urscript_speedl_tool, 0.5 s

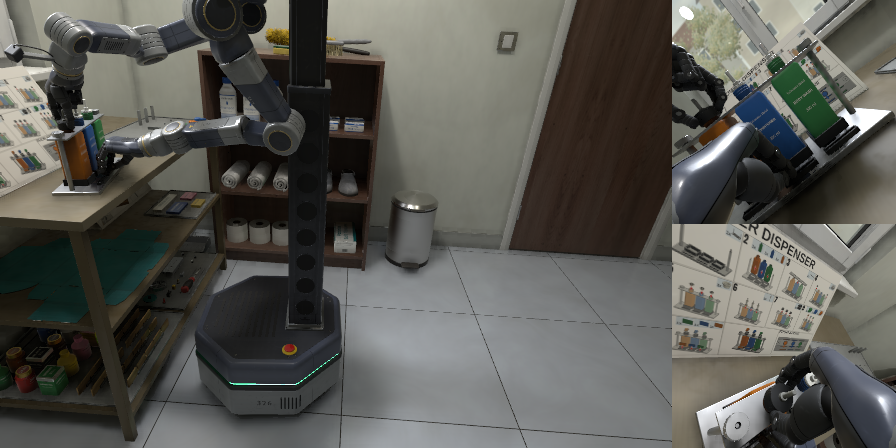R -666 266 1037, 0 100 0, -73 0 68, 28, tips 13 26 124, 24 69 125, 7 69 124, -10 43 56, -22 42 51. L -617 409 1102, -58 82 0, 82 58 1, 0, tips 11 -48 121, 21 -47 125, 4 -53 127, -12 -47 121, -28 -49 110. Base. Camera 1199, 2 45 89, 100 -5 0

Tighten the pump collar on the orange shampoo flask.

speedl(in_tool([0.002, 0.000, 0.000, 0.00, 0.00, 0.00]), a=5) # right
rq_move(163) # right
set_thumb([-0.029, -0.045, 0.010]) # right
set_index([0.005, 0.025, 0.005]) # right
set_middle([0.000, 0.028, 0.007]) # right
set_ring([0.000, 0.000, 0.000]) # right
set_little([0.000, 0.000, 0.000]) # right
speedl(in_tool([0.000, 0.000, 0.000, 0.00, 0.00, 0.00]), a=5) # left
rq_move(255) # left
set_thumb([0.000, 0.000, 0.000]) # left
set_index([0.000, 0.000, 0.000]) # left
set_middle([0.000, 0.000, 0.000]) # left
set_ring([0.000, 0.000, 0.000]) # left
set_little([0.000, 0.000, 0.000]) # left
set_base([0.000, 0.000, 0.000])
